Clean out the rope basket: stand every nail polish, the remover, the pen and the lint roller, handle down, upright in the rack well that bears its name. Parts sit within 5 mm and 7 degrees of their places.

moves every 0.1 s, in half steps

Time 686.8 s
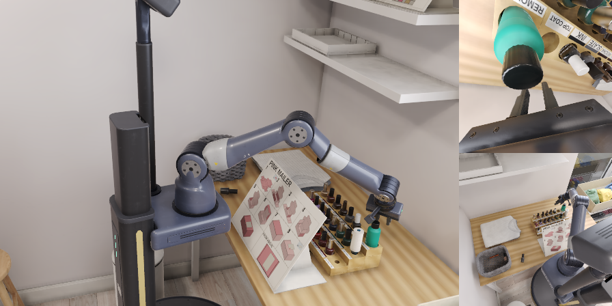C526 R649728591526583549413498549028e561637577

R502510506504484491500
R499506504503492495500
R499502502501496496500
hold
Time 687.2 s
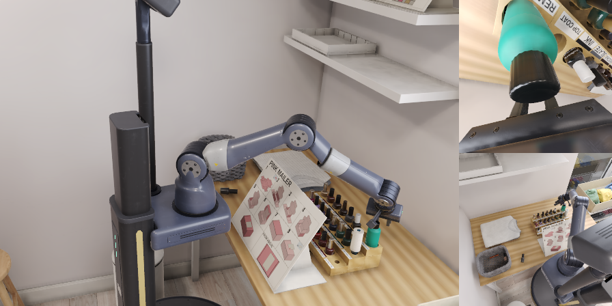C526 R649730592526582551410501543028e562640577

hold
R498492499
R498488499
R498478499
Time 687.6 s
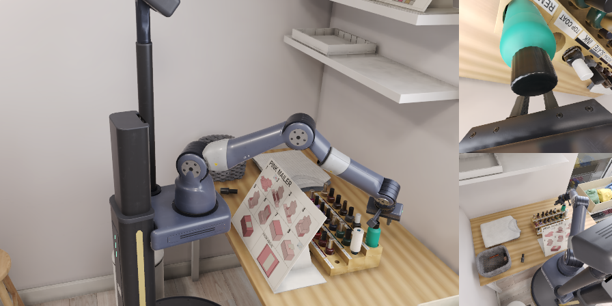C526 R649728592526582551410501543028e562639577

R496470501
R485458506499494502500
R472452512493486504505
R455448519490480507500
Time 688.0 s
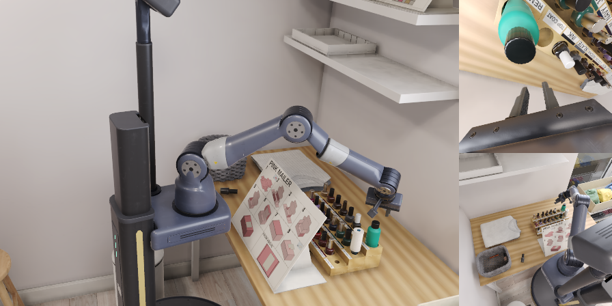C526 R645719593521584550407501537033e559633578

R440448523486474508503
R435456519482472509500
R439472511480472510500
R450502500475474507500
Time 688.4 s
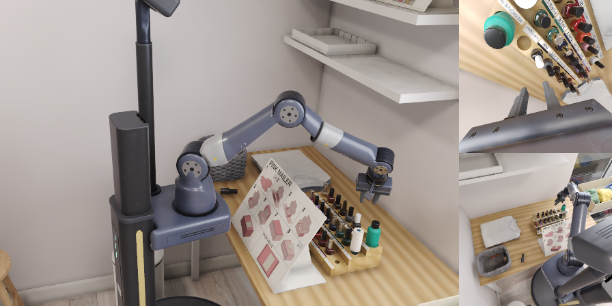C526 R632712597506591541402499518032e554623583

R462528490472478504500
R473542487473482501500
R484542486477486500500
R490532488484490501500
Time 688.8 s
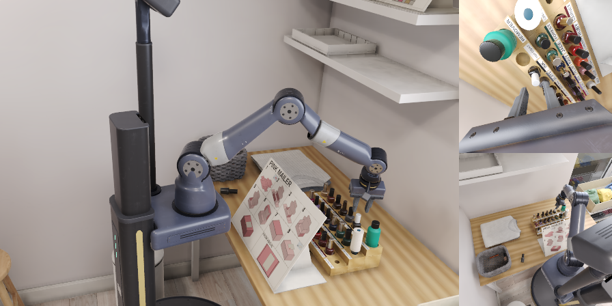C526 R628720594501597525400500506032e553622587

R494520493492492500500
R497508497496496499500
hold
hold
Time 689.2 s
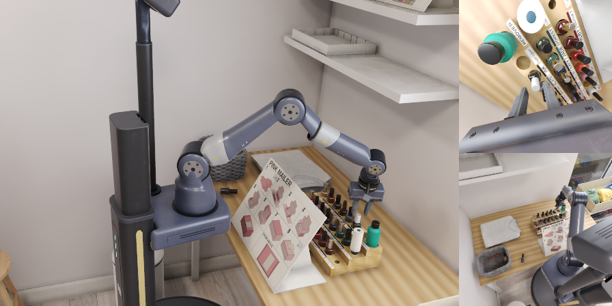C526 R627723593500598521400500503032e554623587

hold
R500500500
R500502500
R498506501
R499508502
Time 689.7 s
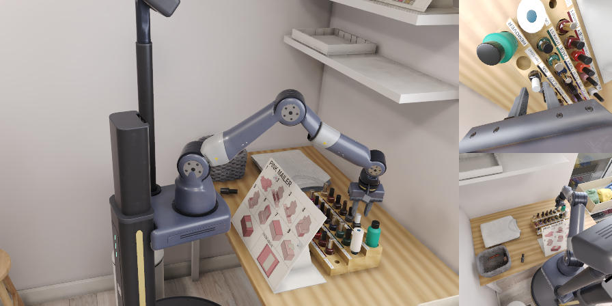C526 R627724593500598521400500503032e554623587

R499510502
R499510502
R499510502
R499508502
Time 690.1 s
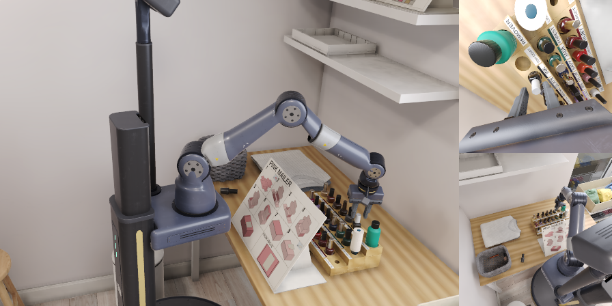C526 R628727594500598521400500503032e555625588

R499508502
R499510502
R499510502
R499508502
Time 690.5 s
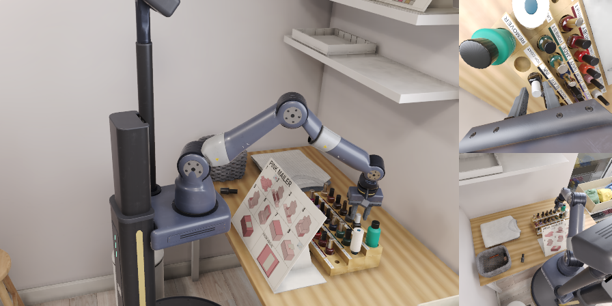C526 R628729594500598521400500503032e556626588

R499508502
R499508502
R499508502
R499506502
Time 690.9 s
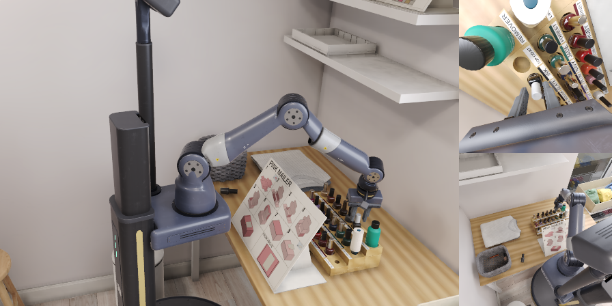C526 R628731595500598521400500503032e557627588

R498504501
R498502501
R498502501
hold
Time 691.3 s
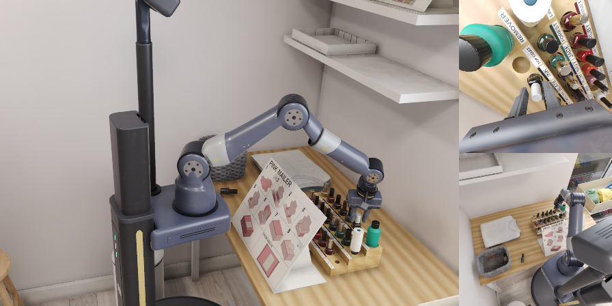C526 R628732595500598521400500503032e557627588

hold
R498498499500500500495
hold
hold
R498498501500500500495
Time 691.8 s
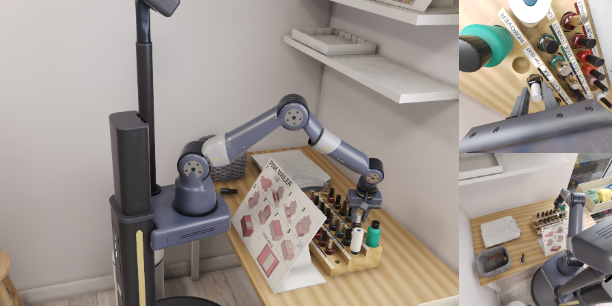C526 R628732595500598521400500503027e557627588

hold
R498498501500500500495
hold
R498498499500500500495
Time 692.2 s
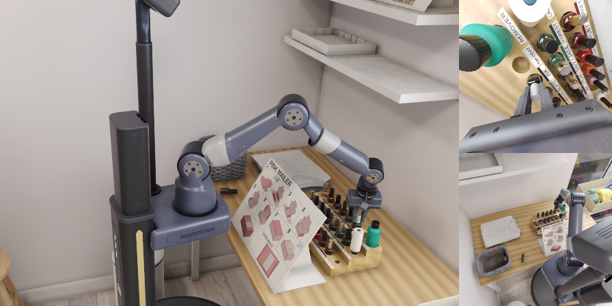C526 R628732595500598521400500503018e557627588

hold
hold
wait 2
R500496500
R500492500
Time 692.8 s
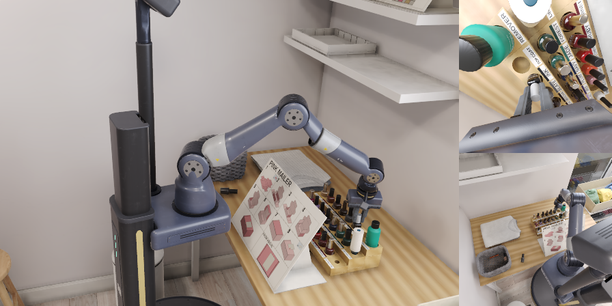C526 R628732595500598521400499503017e557627588

R498488499
R498482499
R498476501
R498474501
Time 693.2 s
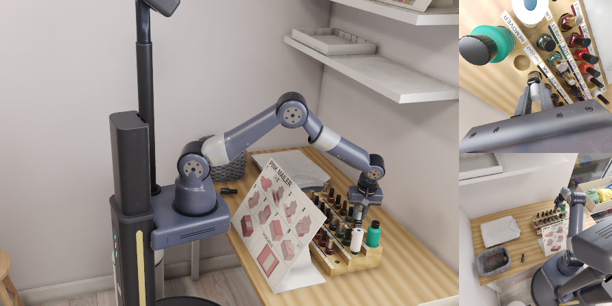C526 R628728595500598521400500503017e556626588

R499476496
R500478492
R503484482
R507492473
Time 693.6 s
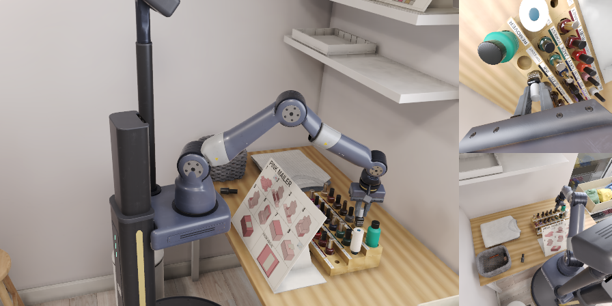C526 R628724593500598521400500503017e555624587

R507496467
R509498464
R506500469
R505500474
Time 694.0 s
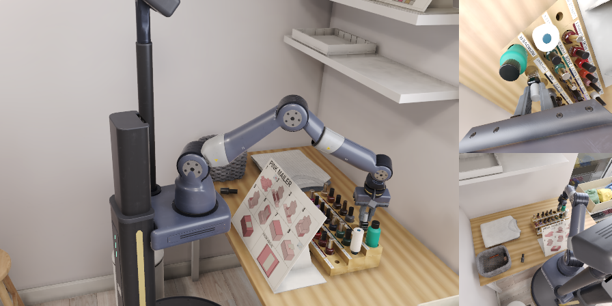C526 R630724585500598521400499503017e556627584

R502500485
R501500496
hold
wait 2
R498500501
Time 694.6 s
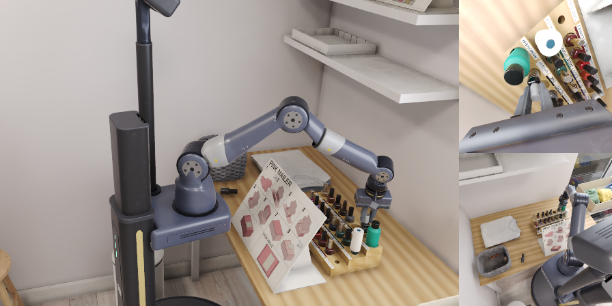C526 R631724584500598521400500503017e557627583

hold
R498504501
R498506501501500498500
R498508501
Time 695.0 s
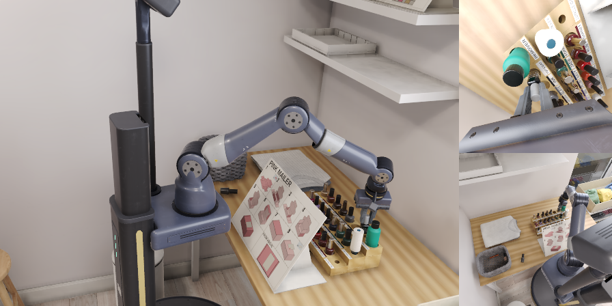C526 R631726584501598521400500503017e557628583

R498506499
R498508499
R498508501
R498508501
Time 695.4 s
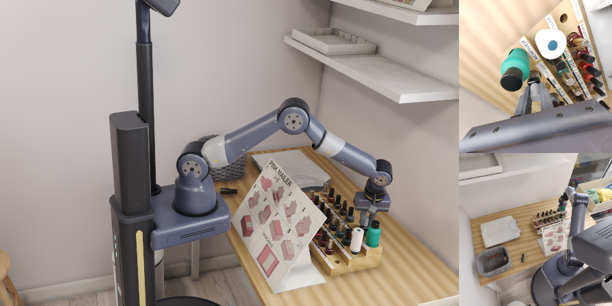C526 R631728584501598521400500503017e557629583

R498508501
R498508499
R498508499
R498508499
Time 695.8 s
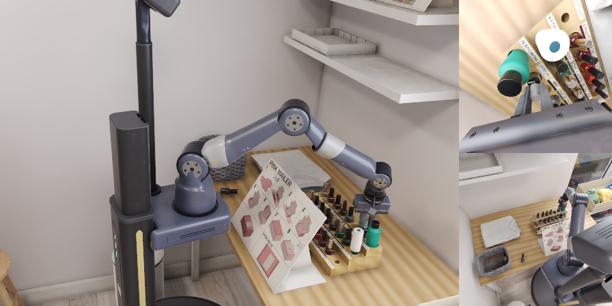C526 R631730584501598521400500503017e558630582

R498508501
R498508501
R498508501
R498508501
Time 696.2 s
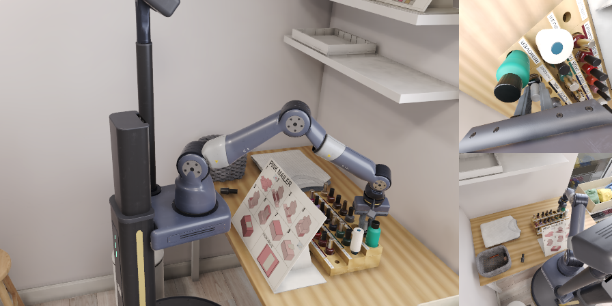C526 R631732584501598521400500503017e559631582

R498498501
hold
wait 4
R498498499500500500515
R498498499500500500511
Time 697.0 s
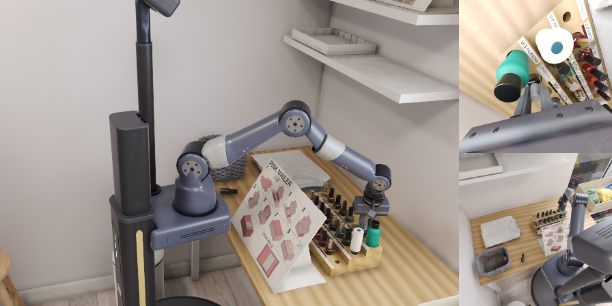C526 R631732584501598521400500503023e559631582

hold
hold
hold
R498494501
R499488498
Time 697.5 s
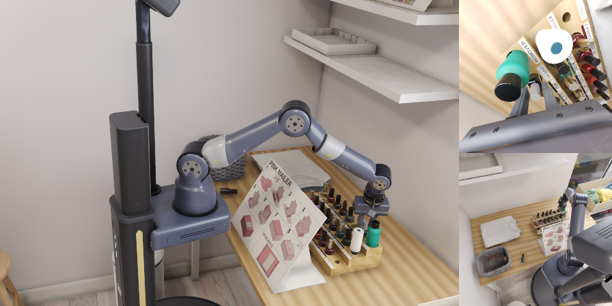C526 R631731584501598521400500503028e558630582

R499478498
R497468497
R497456497
R499448496
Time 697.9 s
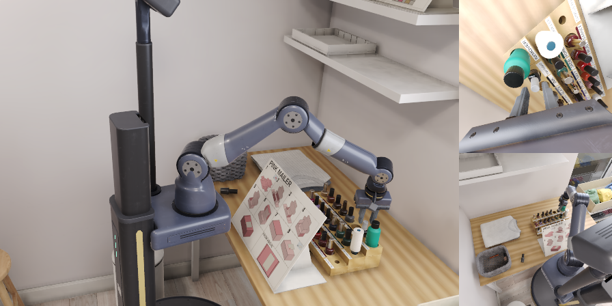C526 R631724584501598521400500503028e556627582

R499444496
R499446496
R498460499
R498474499
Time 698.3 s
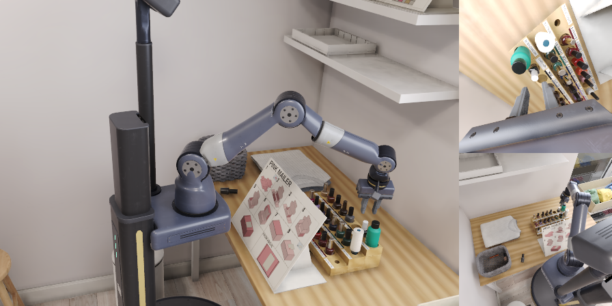C526 R631714583501598521400501503028e554623583

R498488499
hold
R498498501
hold
R497498503
R495498512501502502500
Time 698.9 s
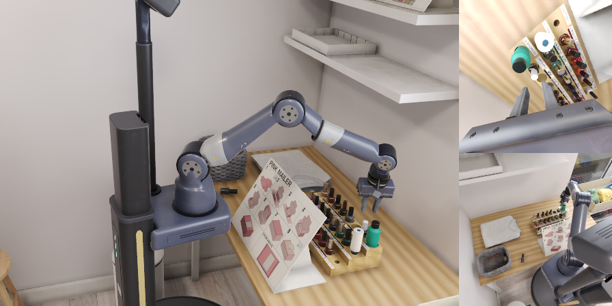C526 R631713583501598521400500503028e553622583

R493498527502506506500
R487498549505512509500
R481498572507518510505
R473496589506522515500
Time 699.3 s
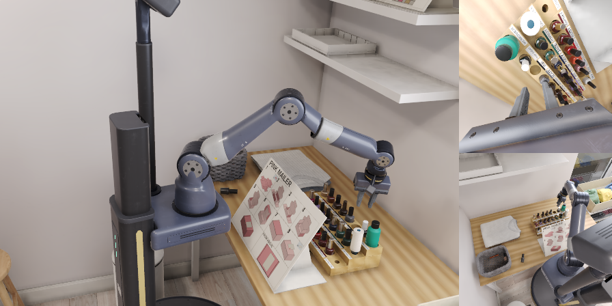C526 R628713594497597524401494512033e553622587

R466494599507522519500
R460494601505524519500
R457496597505524519500
R453496597504524522500
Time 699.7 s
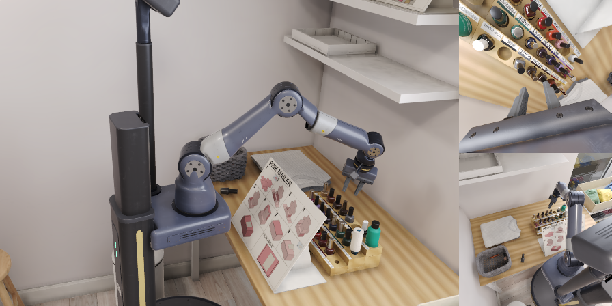C526 R620712615488595529406479529033e551619596

R450496595503524524500
R447500592501524525500
R444502589501522525505
R441506583499522525500
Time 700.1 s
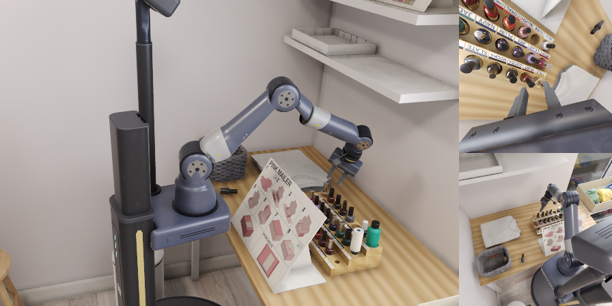C526 R609712636477591533419463545036e550618605

R437510578497522526500
R435514571495522526500
R434516567493520527500
R430520561491518527500
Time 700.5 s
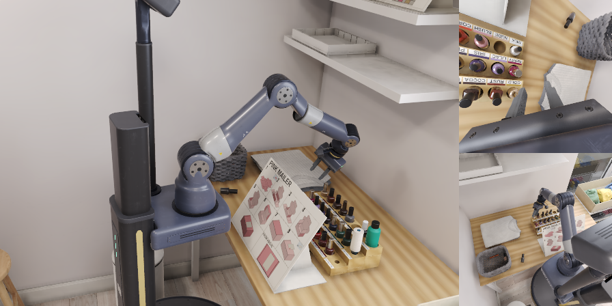C526 R595716652464587534436451559038e548618613

R427526556489520528500
R426530552487520529503
R426532546485518529500
R426534540483516530495
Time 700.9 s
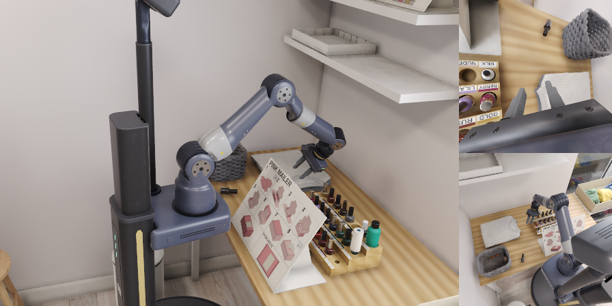C526 R579722664451581532457446572041e548621621

R425536536483516528500
R424538532480516526500
R423538528480516526500
R424536524478514525500
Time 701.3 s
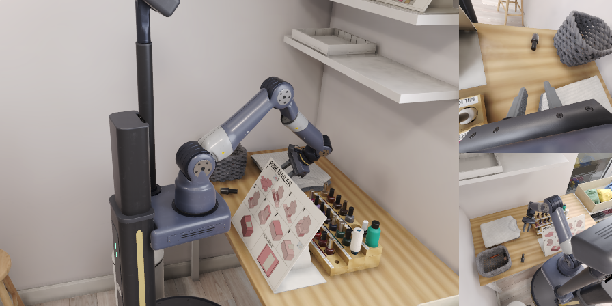C526 R565730671440575527475450583036e548626629

R423536522476514526500
R424532518476514524500
R423532514476512524500
R424530511475512522500
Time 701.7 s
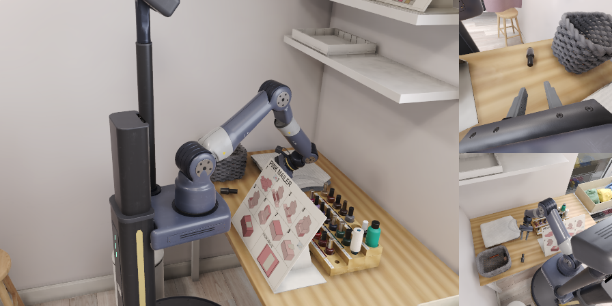C526 R546739676428566520495465594036e547631637

R425530507473512520500
R427526506473512520500
R428524504473510520500
R435522500473508516500
